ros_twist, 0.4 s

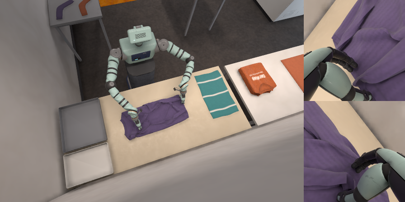R 720 -203 40, 0 0 -100, 100 8 0, 52, tips 13 7 104, 18 72 105, 4 72 105. L 592 281 31, -14 0 -99, -99 1 14, 53, tips 12 -7 105, 18 -71 105, 3 -72 105. Base. Camera 992 -200 1430, -32 13 -94, 31 95 3

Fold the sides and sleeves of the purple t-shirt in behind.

right_twist: {linear: {x: 0.001, y: 0.001, z: 0.027}, angular: {x: 0.00, y: 0.00, z: 0.00}}
right_gripper: {position: 0.053}
right_thumb: {thumb_x: 0.000, thumb_y: 0.000, thumb_z: 0.000}
right_index: {index_x: 0.000, index_y: 0.000, index_z: 0.000}
right_middle: {middle_x: 0.000, middle_y: 0.000, middle_z: 0.000}
left_twist: {linear: {x: 0.000, y: 0.003, z: 0.025}, angular: {x: 0.00, y: 0.00, z: 0.00}}
left_gripper: {position: 0.053}
left_thumb: {thumb_x: 0.000, thumb_y: 0.000, thumb_z: 0.000}
left_index: {index_x: 0.000, index_y: 0.000, index_z: 0.000}
left_middle: {middle_x: 0.000, middle_y: 0.000, middle_z: 0.000}
cmd_vel: {linear: {x: 0.000, y: 0.000}, angular: {z: 0.000}}
